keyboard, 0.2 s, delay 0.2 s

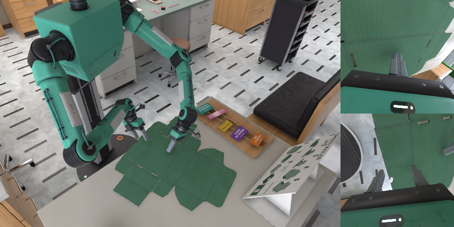R -152 999 850, 36 90 -23, 77 -43 -47, 64. L 1 996 766, -44 81 -39, -43 -57 -70, 0. Base. Camera 1014, 0 69 72, 100 -1 0

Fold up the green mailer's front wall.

R> d4 r4 s3 L> f2 s1
